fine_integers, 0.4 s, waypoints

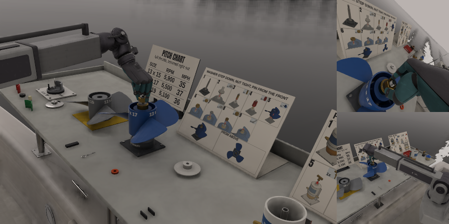R 747 -194 1019, 1 1 -100, -5 -100 -1, 4, tips 17 29 122, 17 65 123, 7 32 73, -8 28 66, -16 31 57. Base. Camera -207 -883 1470, 79 48 -39, 53 -85 4
74697,-19358,101926,-31348,800,-127,449,1706,2894,12192,1685,6529,12281,671,3158,7265,-819,2810,6620,-1645,3100,5682,0,0,0

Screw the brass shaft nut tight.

74707,-19220,102006,-29927,9712,46,0,1754,3240,12100,1705,6172,12213,673,3197,7195,-812,2809,6544,-1592,3105,5765,10,16,2
